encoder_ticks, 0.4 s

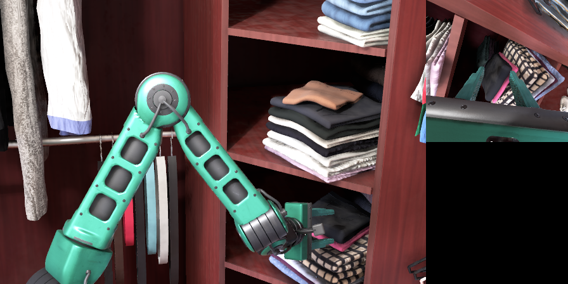R joints 63 28 -40 128 -64 -31 37, 453 -704 231, 58 -75 -31, -37 9 -92, 60. Camera -910 -124 1009, 91 -19 -36, -21 -98 1
2766,2371,1589,3501,1325,1690,2475,60

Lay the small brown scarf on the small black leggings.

2678,2185,1552,3543,1465,1821,2700,44
